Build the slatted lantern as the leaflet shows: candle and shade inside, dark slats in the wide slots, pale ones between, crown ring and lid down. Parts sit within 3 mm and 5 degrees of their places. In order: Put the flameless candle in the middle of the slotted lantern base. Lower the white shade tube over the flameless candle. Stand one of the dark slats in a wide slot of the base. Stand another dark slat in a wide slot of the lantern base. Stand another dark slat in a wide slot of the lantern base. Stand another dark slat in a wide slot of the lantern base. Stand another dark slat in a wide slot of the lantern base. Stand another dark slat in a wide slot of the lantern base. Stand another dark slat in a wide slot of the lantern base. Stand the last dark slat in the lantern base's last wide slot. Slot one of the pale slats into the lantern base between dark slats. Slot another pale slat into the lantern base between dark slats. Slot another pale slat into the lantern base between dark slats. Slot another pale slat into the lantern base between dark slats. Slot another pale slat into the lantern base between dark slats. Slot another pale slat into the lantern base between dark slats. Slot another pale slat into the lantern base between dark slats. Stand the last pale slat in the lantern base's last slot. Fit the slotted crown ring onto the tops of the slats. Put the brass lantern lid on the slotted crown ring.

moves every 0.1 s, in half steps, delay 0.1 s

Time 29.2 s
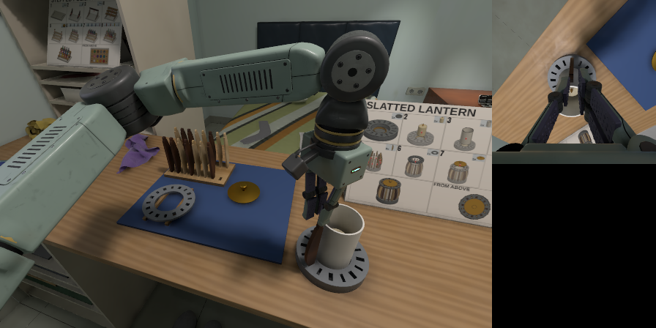C534 R530572324500600500451500587013e445529347

R449472562500420500500
R442482569498400501500
R445490570498392501500
R445496570500388500500
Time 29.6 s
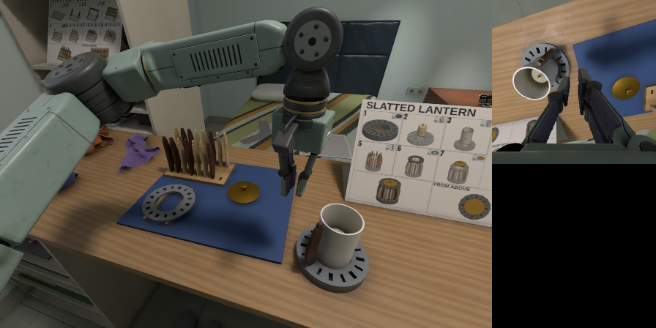C534 R520566336500600500411500545013e434524348

R445496570500386500500
R445498567500390500500
R446500569501388502500e448486492
R446504569501388502500e454502498
